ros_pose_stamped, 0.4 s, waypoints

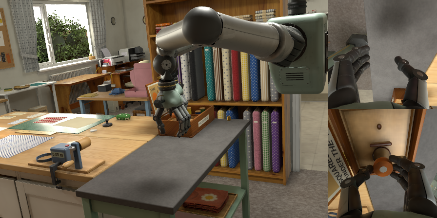R 633 -97 115, -4 0 -100, -100 0 4, 44, tips 0 -30 145, 23 24 146, 0 32 147, -23 26 146. L 427 360 178, -2 0 -100, 100 -5 -2, 59, tips 0 39 145, 23 -37 147, 0 -38 147, -23 -38 147. Base. Camera -98 1359 526, 47 -85 -23, -88 -46 -10
right_pose: {position: {x: 0.6335, y: -0.0967, z: 0.1152}, orientation: {x: 0.707, y: -0.707, z: -0.015, w: 0.015}}
right_gripper: {position: 0.0440}
right_thumb: {thumb_x: 0.0000, thumb_y: -0.0300, thumb_z: 0.1449}
right_index: {index_x: 0.0230, index_y: 0.0235, index_z: 0.1459}
right_middle: {middle_x: 0.0000, middle_y: 0.0317, middle_z: 0.1468}
right_ring: {ring_x: -0.0230, ring_y: 0.0258, ring_z: 0.1463}
left_pose: {position: {x: 0.4270, y: 0.3600, z: 0.1777}, orientation: {x: -0.723, y: -0.691, z: 0.006, w: 0.007}}
left_gripper: {position: 0.0593}
left_thumb: {thumb_x: 0.0000, thumb_y: 0.0390, thumb_z: 0.1453}
left_index: {index_x: 0.0230, index_y: -0.0375, index_z: 0.1466}
left_middle: {middle_x: 0.0000, middle_y: -0.0380, middle_z: 0.1466}
left_ring: {ring_x: -0.0230, ring_y: -0.0380, ring_z: 0.1468}
base: {forward: 0.0000, left: 0.0000, turn_left: 0.000}

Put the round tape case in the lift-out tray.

right_pose: {position: {x: 0.6345, y: -0.1023, z: 0.1025}, orientation: {x: 0.707, y: -0.707, z: -0.015, w: 0.014}}
right_gripper: {position: 0.0292}
right_thumb: {thumb_x: 0.0000, thumb_y: -0.0244, thumb_z: 0.1439}
right_index: {index_x: 0.0230, index_y: 0.0248, index_z: 0.1458}
right_middle: {middle_x: 0.0000, middle_y: 0.0237, middle_z: 0.1458}
right_ring: {ring_x: -0.0230, ring_y: 0.0241, ring_z: 0.1463}
left_pose: {position: {x: 0.4273, y: 0.3605, z: 0.1773}, orientation: {x: -0.723, y: -0.691, z: 0.006, w: 0.008}}
left_gripper: {position: 0.0599}
left_thumb: {thumb_x: 0.0000, thumb_y: 0.0394, thumb_z: 0.1453}
left_middle: {middle_x: 0.0000, middle_y: -0.0383, middle_z: 0.1466}
left_ring: {ring_x: -0.0230, ring_y: -0.0383, ring_z: 0.1468}
